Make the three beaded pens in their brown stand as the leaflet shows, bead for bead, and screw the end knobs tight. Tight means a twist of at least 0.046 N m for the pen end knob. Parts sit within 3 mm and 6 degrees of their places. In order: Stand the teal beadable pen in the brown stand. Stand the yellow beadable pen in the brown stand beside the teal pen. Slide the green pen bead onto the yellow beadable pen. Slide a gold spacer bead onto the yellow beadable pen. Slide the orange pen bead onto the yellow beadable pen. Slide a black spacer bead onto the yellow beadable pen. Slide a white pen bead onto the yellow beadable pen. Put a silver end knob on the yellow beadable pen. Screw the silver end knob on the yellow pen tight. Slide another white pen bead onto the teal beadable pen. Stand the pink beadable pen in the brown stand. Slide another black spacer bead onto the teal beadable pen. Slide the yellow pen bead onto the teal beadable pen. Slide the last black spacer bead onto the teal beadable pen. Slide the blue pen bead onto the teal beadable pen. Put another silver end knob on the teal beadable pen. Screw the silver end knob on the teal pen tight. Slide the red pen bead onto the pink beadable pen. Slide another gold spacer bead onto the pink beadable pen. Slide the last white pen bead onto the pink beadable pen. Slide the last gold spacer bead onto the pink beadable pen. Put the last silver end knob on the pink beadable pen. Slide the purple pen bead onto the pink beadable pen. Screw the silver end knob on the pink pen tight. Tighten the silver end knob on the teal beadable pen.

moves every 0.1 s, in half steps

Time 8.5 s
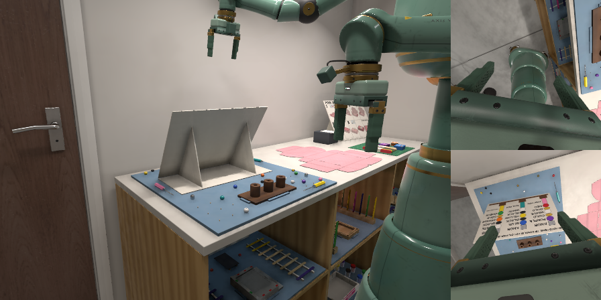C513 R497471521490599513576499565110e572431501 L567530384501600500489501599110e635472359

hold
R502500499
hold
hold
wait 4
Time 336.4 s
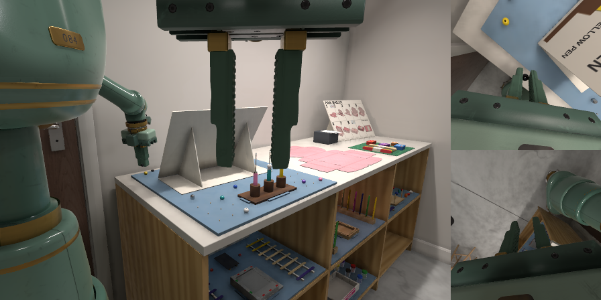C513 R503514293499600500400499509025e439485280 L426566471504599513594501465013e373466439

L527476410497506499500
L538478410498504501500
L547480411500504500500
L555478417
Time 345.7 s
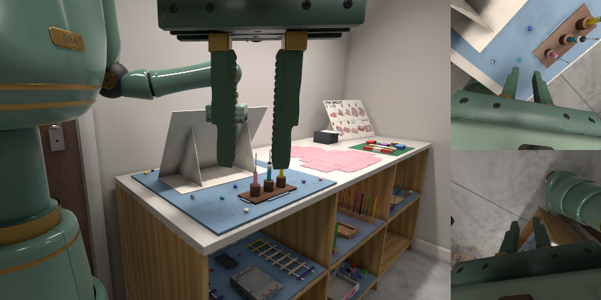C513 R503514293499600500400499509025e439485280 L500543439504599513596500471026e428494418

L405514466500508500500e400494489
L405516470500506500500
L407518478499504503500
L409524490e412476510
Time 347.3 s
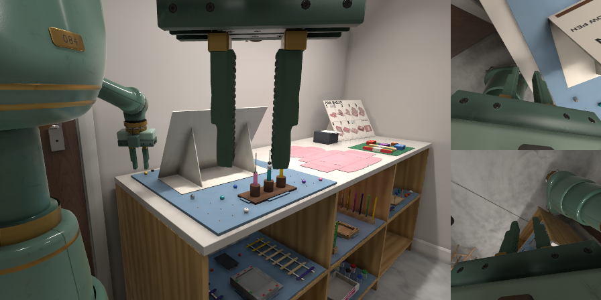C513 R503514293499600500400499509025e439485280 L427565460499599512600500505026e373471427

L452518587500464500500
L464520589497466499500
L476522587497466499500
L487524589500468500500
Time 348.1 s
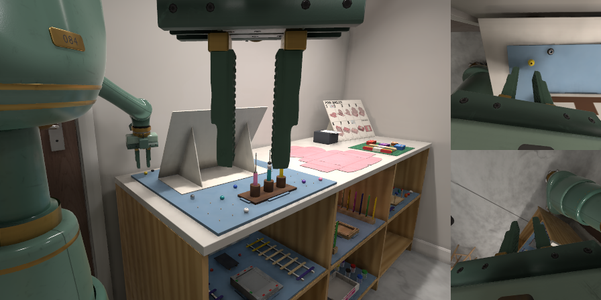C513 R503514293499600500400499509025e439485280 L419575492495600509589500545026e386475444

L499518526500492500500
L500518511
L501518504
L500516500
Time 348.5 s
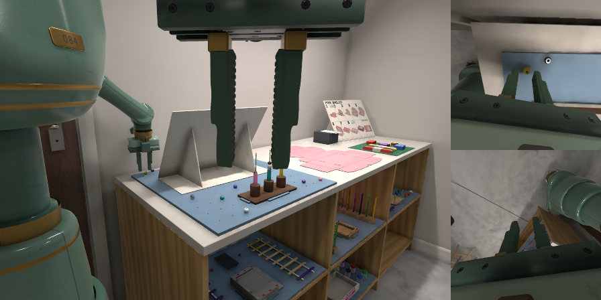C513 R503514293499600500400499509025e439485280 L419579496495600508588500548026e391477446

L500514500
L500510500
L500506500
hold
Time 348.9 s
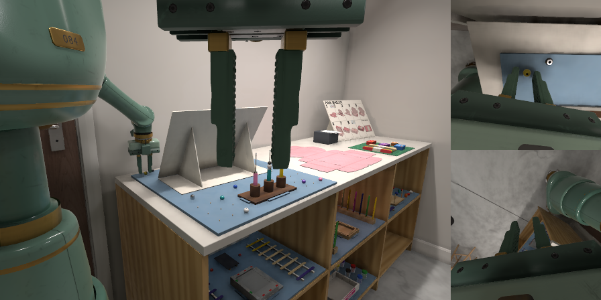C513 R503514293499600500400499509025e439485280 L419581496495600508588500548026e393478447

hold
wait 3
L500504500500500500496
L500506500
L501506502
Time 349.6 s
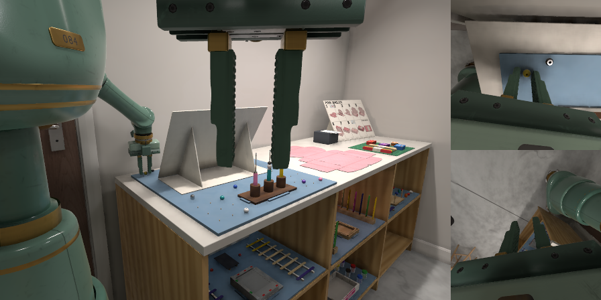C513 R503514293499600500400499509025e439485280 L419582496495600508588500548022e394478447

L501506502
L501504502
hold
hold
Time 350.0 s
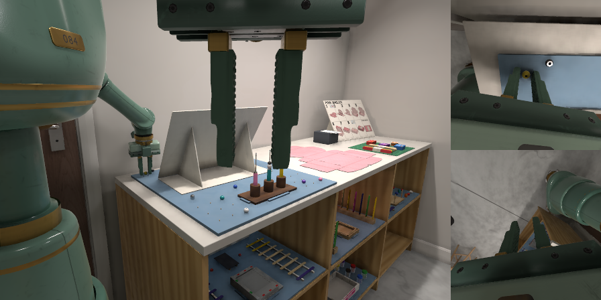C513 R503514293499600500400499509025e439485280 L419583497495600508588500548022e395478447

L500500500500500500497
hold
L500500500500500500497
hold
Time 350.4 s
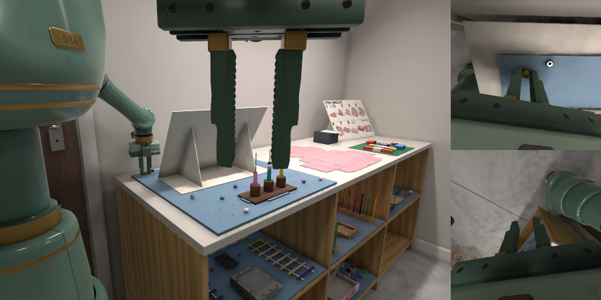C513 R503514293499600500400499509025e439485280 L419583497495600508588500548016e395478447

L500498500500500500497
hold
L499500498500500500497
hold
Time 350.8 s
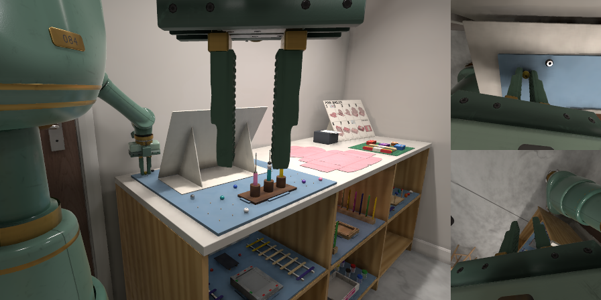C513 R503514293499600500400499509025e439485280 L419583496495600508588500548014e395478447

L500500500500500500497
L498498501500500500497
L500498500500500500497
L500500500500500500497
L500500500500500500497
L500500500500500500497
L500500500500500500497
L500500500500500500497
L500498500500500500497
L500498500500500500497
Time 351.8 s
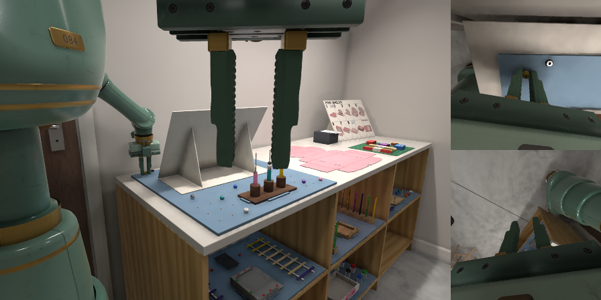C513 R503514293499600500400499509025e439485280 L419583497495600508588500548014e395478447

L500498500500500500497
L499498498500500500497
L499494498500500500497
L500484494500502500497
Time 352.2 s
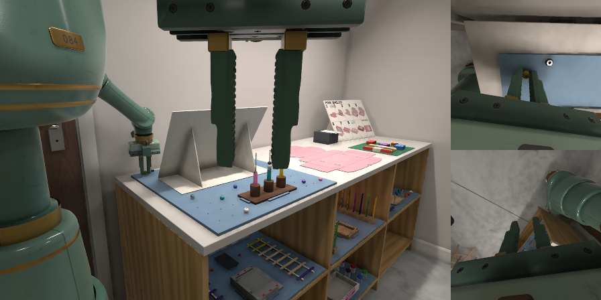C513 R503514293499600500400499509025e439485280 L419582496495600508588500548014e394478447

L499474485500504500497
L499468468500510500500
L502464451500518500500
L504460428500524500500
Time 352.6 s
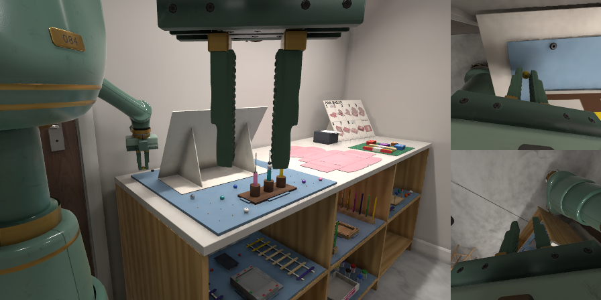C513 R503514293499600500400499509025e439485280 L419575488496599509592500539014e386475443

L509456416500528500500
L512458409499530498500
L518462407497532499500
L529468407498534501500
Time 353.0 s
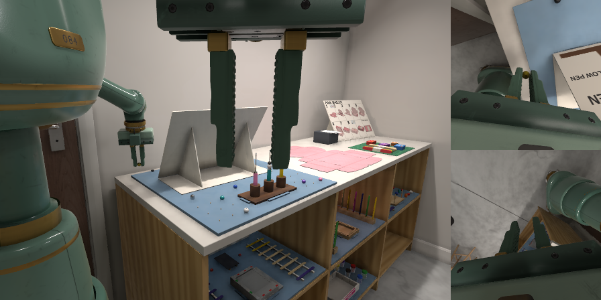C513 R503514293499600500400499509025e439485280 L422566469498599510598500517014e374470433

L540474409498536501500
L549478411500536500500
L554480413500536500500e502508480
L558478418500532500500
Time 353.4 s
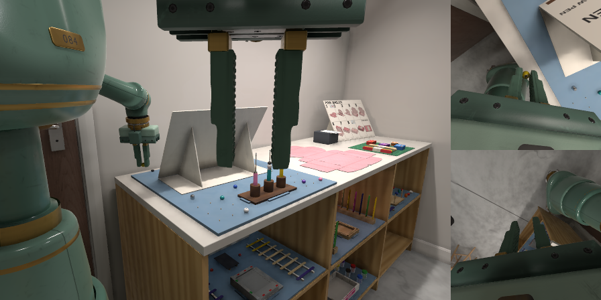C513 R503514293499600500400499509025e439485280 L433561451501599511600500491014e372471427

L561476425498528501500
L567472438498522501500
L576466452498516501500
L587464463
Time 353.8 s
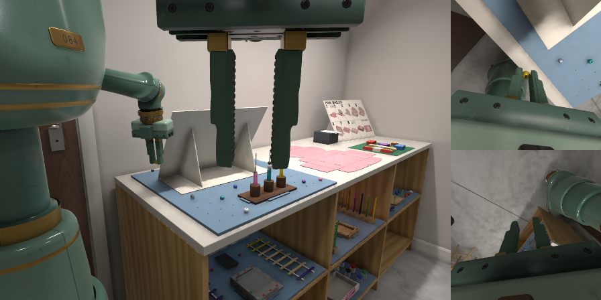C513 R503514293499600500400499509025e439485280 L449554439502600510597500477014e378477424

L592464472500504500500
L594462477500502500497e576546486
L594460477500500500497
L591462481500500500497
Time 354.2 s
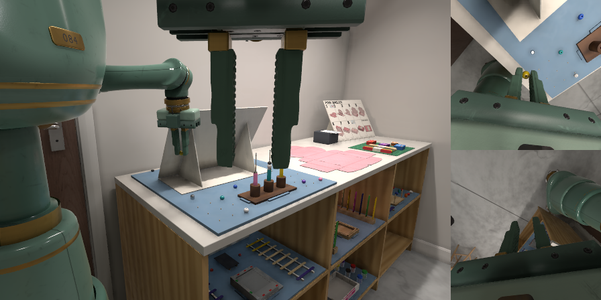C513 R503514293499600500400499509025e439485280 L469546434502600510597500476014e394487420

L590466483500500500497
L592474495e595530487
L596482508500500500497
L595490522
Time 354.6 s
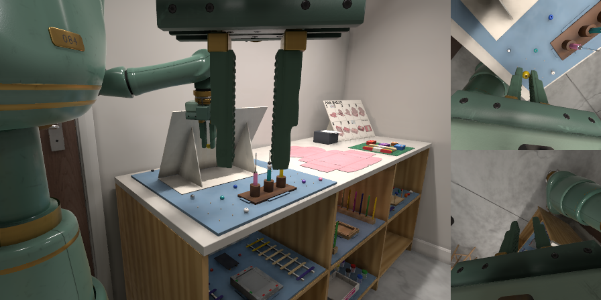C513 R503514293499600500400499509025e439486280 L489541434502600509597501475014e415494417

L594496531
L595500534e592496531
L597500536
L596498536
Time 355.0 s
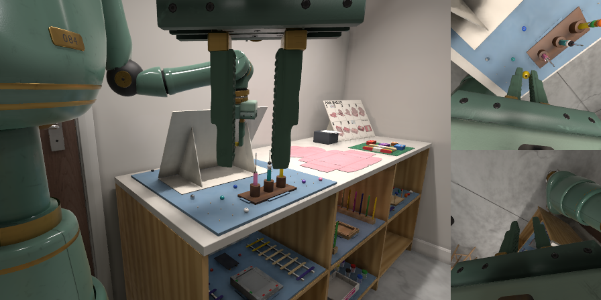C513 R503514293499600500400499509025e439485280 L509541441501600509597501476014e436493422

L587496535
L576498530
L567502527
L555504525
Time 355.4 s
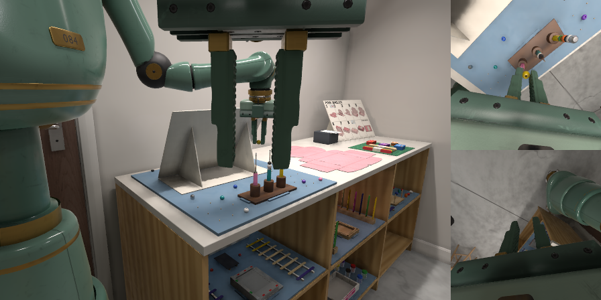C513 R503514293499600500400499509025e439485280 L525541448501600509597501476014e453488427

L547504519501500497500
L535506515
L526506512
L515506507
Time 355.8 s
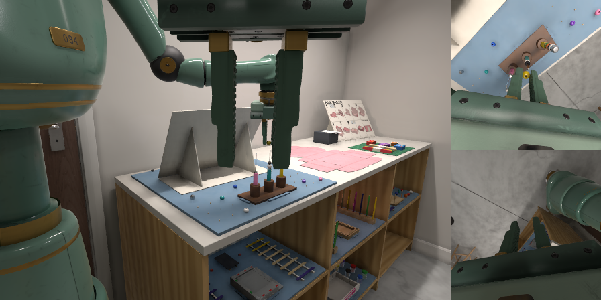C513 R503514293499600500400499509025e439485280 L533543451502600510597501476014e461484430

L508502504
L503502501
L501500502
hold
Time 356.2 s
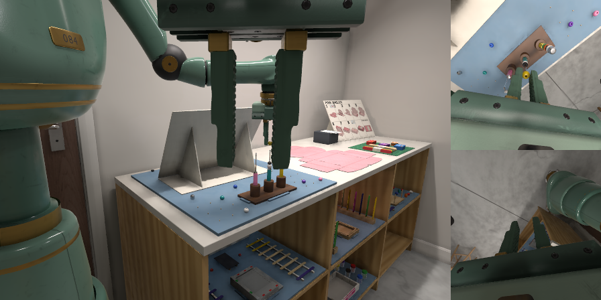C513 R503514293499600500400499509025e439485280 L534543451502599510597500476014e463483430

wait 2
L499500498500500500497
L499502498500500500497
L499504498500500500497
L500506500500500500497
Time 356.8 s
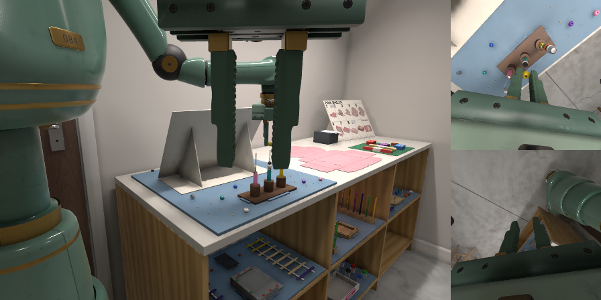C513 R503514293499600500400499509025e439485280 L534544451502599510597500476014e462483430

L500506500500500500497
L500504500
L500504500500500500497
L500506500500500500497
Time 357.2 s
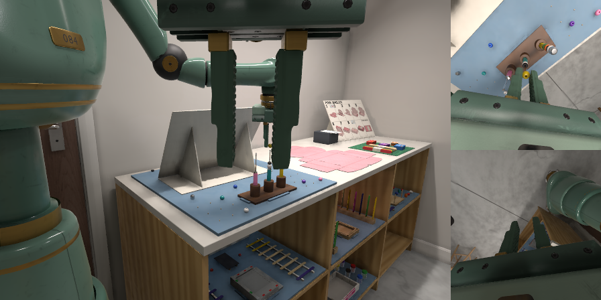C513 R503514293499600500400499509025e439485280 L534545451502599510597501476014e463483430

L500506500499500498497
L498506501499500498497
L498506501500500500500
L499506498
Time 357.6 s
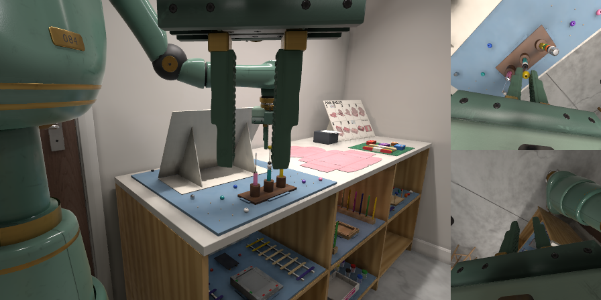C513 R503514293499600500400499509025e439485280 L534547451502599510597500476014e463483431

L499504498
L500504500500500500497
L500506500500500500497
L500508500500500500497
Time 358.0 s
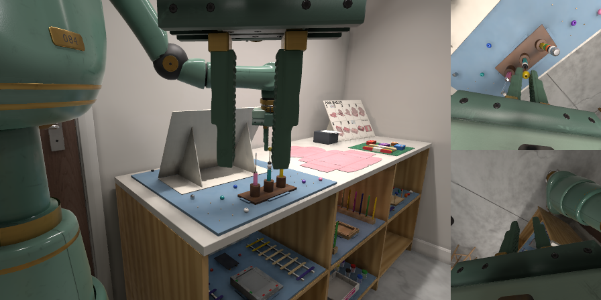C513 R503514293499600500400499509025e439485280 L534548451502599510597500476014e463482431

L500510500500500500497
L501510502500500500497
L500510500500500500497
L498512501500500500497
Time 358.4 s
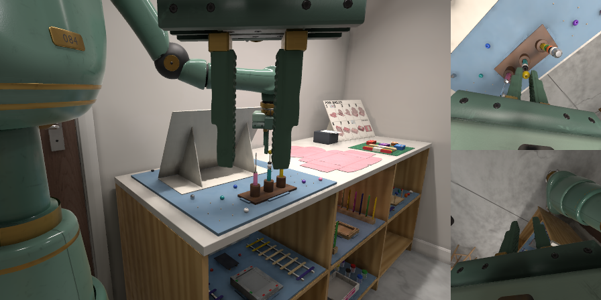C513 R503514293499600500400499509025e439485280 L534550451502599510597501476014e464482431

L500512500499500498497
L500510500
L500510500
L497510499
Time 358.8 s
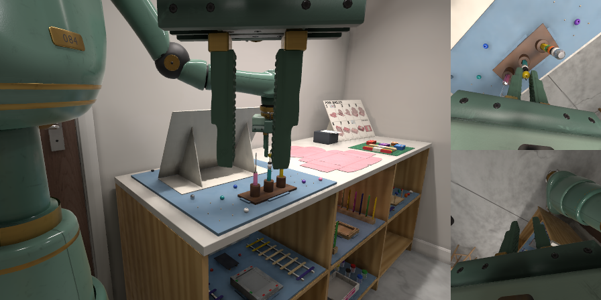C513 R503514293499600500400499509025e439485280 L534553451503600509597500476014e464482431

L497510499500500500497
L500510500500500500497
L501510502500500500497
L500510500500500500497
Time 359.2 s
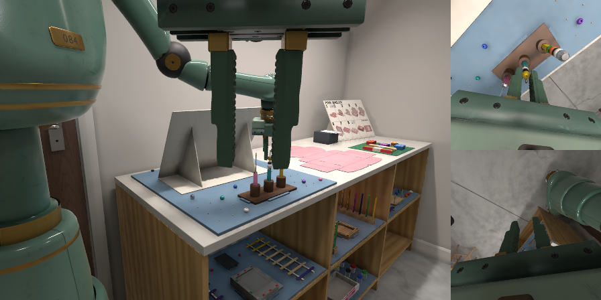C513 R503514293499600500400499509025e439485280 L534556451502600509597500476014e465481431

L500508500
L500504500500500500497
L500500500500500500497
hold
L498498501500500500497
L500498500500500500497
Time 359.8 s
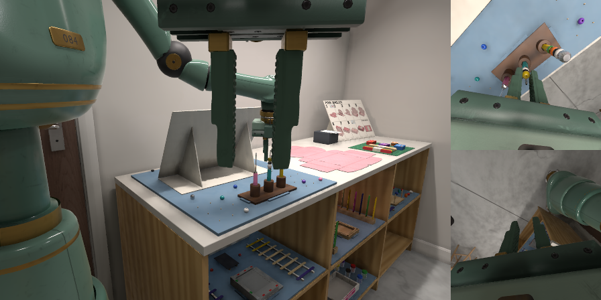C513 R503514293499600500400499509025e439485280 L534556451502600510597500476014e465481431

L500500500500500500497
L500500500500500500512
hold
hold
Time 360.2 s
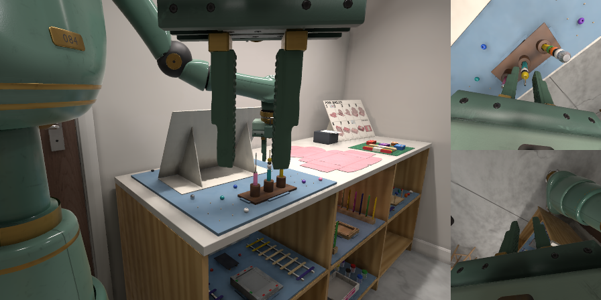C513 R503514293499600500400499509025e439485280 L534556451502600510597500476026e466481431

hold
hold
hold
L498494501
L498490501
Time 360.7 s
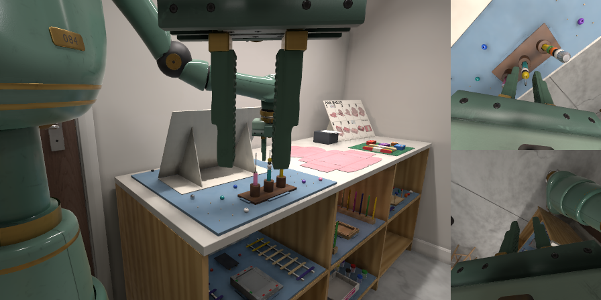C513 R503514293499600500400499509025e439485280 L534556451502600510597500476026e465481431

L499482498
L499476496
L499470498e491504505
L498468501
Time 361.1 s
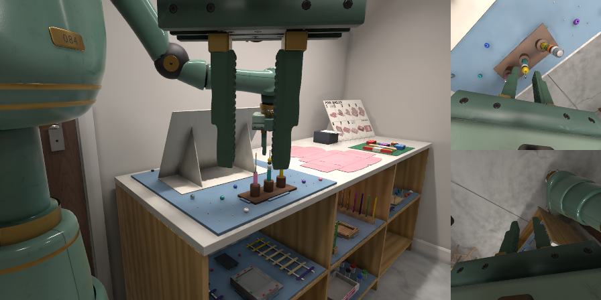C513 R503514293499600500400499509025e439485280 L534550451502600510597500476026e464482431

L491466499
L480468492
L462474484
L443478478
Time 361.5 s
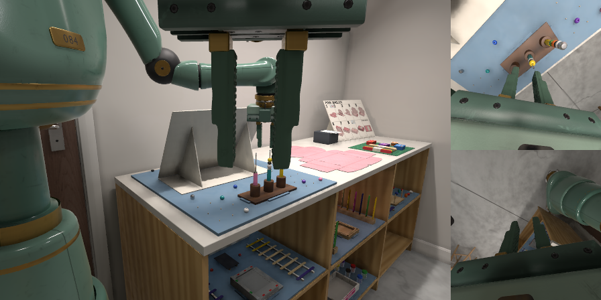C513 R503514293499600500400499509025e439485280 L528544449503600510597500476026e458485430

L423484474
L411492470500502500500
L403500466503504501500
L399506466503506501500e400520480
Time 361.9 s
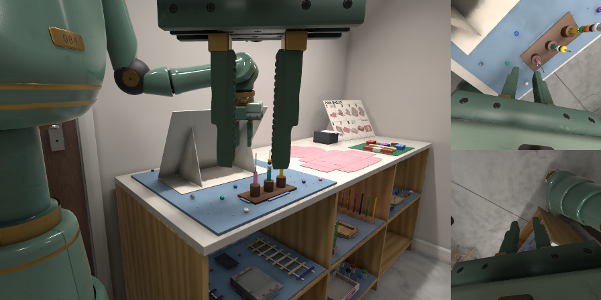C513 R503514293499600500400499509025e439485280 L509542442503599511596499474026e440492424

L401510465501506502500
L401512467501508502500
L403512466503508501500e400496493
L404514468503508501500
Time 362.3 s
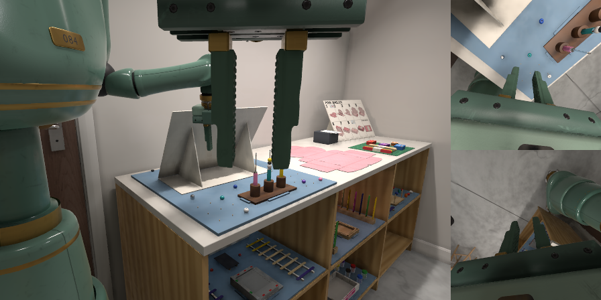C513 R503514293499600500400499509025e439485280 L489544435504599512595500468026e418493422

L404516475500506500500
L405518483500504500500
L408522497
L410526509501498502500e417462519
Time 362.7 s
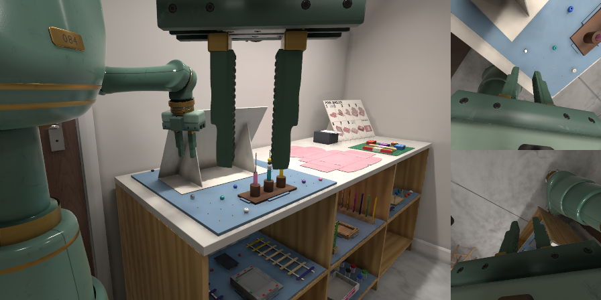C513 R503514293499600500400499509025e439485280 L469549433504599512594500466026e397488422

L411532519500494500500
L408534526500492500500
L410534532500490500500
L412534538500488500500e442454521
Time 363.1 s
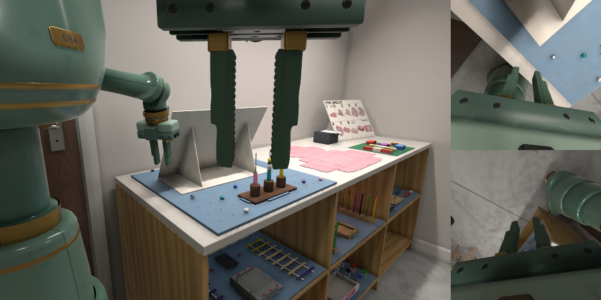C513 R503514293499600500400499509025e439485280 L449556438504599513596500472026e381478426

L417532546500486500500
L424530555500482500500
L433524562500476500500
L438520571500472500500
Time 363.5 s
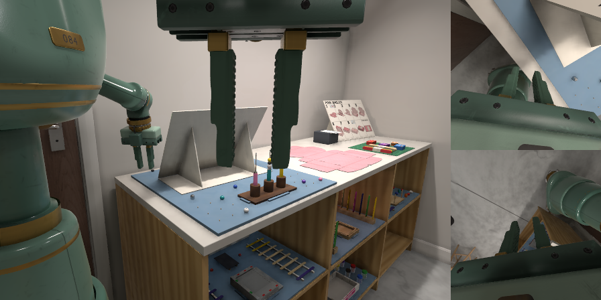C513 R503514293499600500400499509025e439485280 L433562451502599513599500487026e373471430

L439518579500468500500
L444516581500466500500
L453516584503466501500
L466516584503466501500e515500531
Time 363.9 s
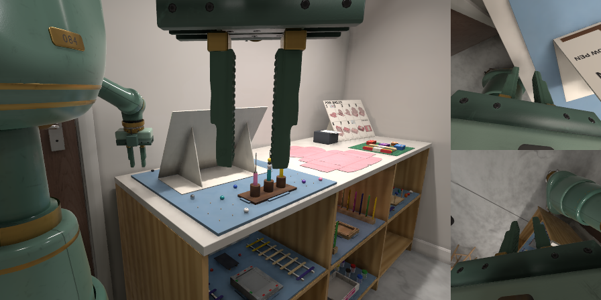C513 R503514293499600500400499509025e439485280 L422566468498599514599500513026e372468434

L479516586503466501500
L489516589503466501500
L497516588504464501500
L504514588505464502500
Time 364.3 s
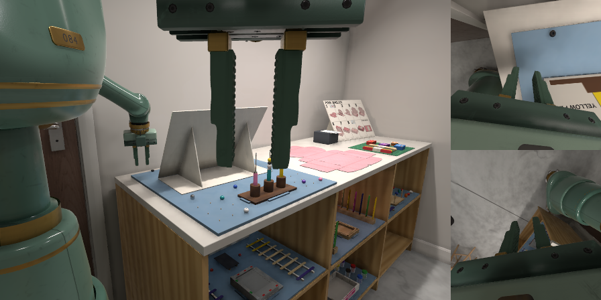C513 R503514293499600500400499509025e439485280 L420570487494599514592500538026e379470441

L508514588505466502500
L507516587505468502500
L505518575505472502500
L506520559505478502500
